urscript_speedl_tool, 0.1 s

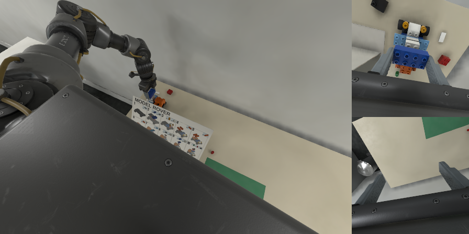R 568 281 -57, 0 100 0, -85 0 53, 110. L -155 691 536, -1 100 -1, 43 1 90, 63. Base. Head 32 62. Camera 830, 0 88 47, 100 0 0

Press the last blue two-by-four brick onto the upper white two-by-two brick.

speedl(in_tool([0.000, 0.000, 0.000, 0.00, 0.00, 0.00]), a=5) # right
rq_move(0) # right
speedl(in_tool([-0.001, 0.003, 0.019, 0.00, 0.00, 0.00]), a=5) # left
rq_move(143) # left
set_base([0.000, 0.000, 0.00])
set_head([0.00, 0.00])
